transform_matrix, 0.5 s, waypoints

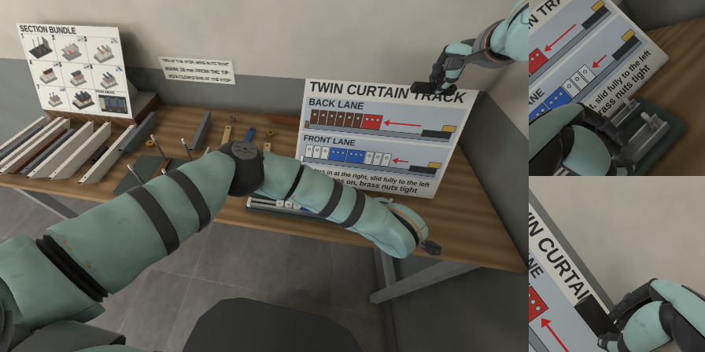R 616 -257 310, 21 -9 -97, 97 8 21, 11, tips 13 27 105, 17 51 105, 3 51 105. L 425 -212 38, 8 -13 -99, -99 7 -9, 15, tips 12 -26 104, 18 -53 106, 3 -53 106. Base. Head 12 46. Camera 124 14 548, 61 14 -78, 20 -98 -2
right matrix: -0.061 0.975 0.215 0.616 0.992 0.082 -0.091 -0.257 -0.106 0.208 -0.972 0.310; gripper: 0.011; thumb: 0.013 0.027 0.105; index: 0.017 0.051 0.105; middle: 0.003 0.051 0.105
left matrix: -0.080 -0.994 0.078 0.425 -0.989 0.070 -0.133 -0.212 0.127 -0.087 -0.988 0.038; gripper: 0.015; thumb: 0.012 -0.026 0.104; index: 0.018 -0.053 0.106; middle: 0.003 -0.053 0.106
base: 0.000 0.000 0.000
head: 0.201 0.800

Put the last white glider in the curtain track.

right matrix: -0.061 0.975 0.215 0.616 0.992 0.082 -0.091 -0.257 -0.106 0.208 -0.972 0.311; gripper: 0.000; thumb: 0.012 0.037 0.102; index: 0.018 0.045 0.103; middle: 0.003 0.047 0.103
left matrix: -0.080 -0.994 0.078 0.417 -0.989 0.070 -0.134 -0.213 0.127 -0.088 -0.988 0.031; thumb: 0.013 -0.025 0.105; middle: 0.003 -0.052 0.106
head: 0.204 0.799
